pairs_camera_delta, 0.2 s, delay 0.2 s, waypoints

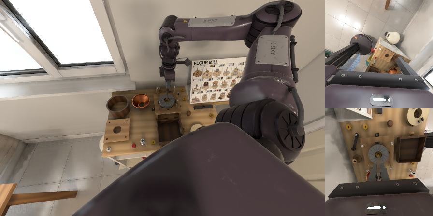R 31 -130 664, 0 56 83, 11 82 -56, 10. L -415 32 214, 0 56 83, -48 -73 49, 110. Base. Head -39 56. Camera 719, 0 -56 -83

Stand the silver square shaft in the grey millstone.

R: position x=-1 y=-1 z=+1 rotation rx=-0.1 ry=+0.1 rz=+0.3 grip=-9 | L: position x=+0 y=+0 z=+0 rotation rx=-0.2 ry=+0.2 rz=-0.4 | base forward=+0 left=+0 turn_left=+0.0
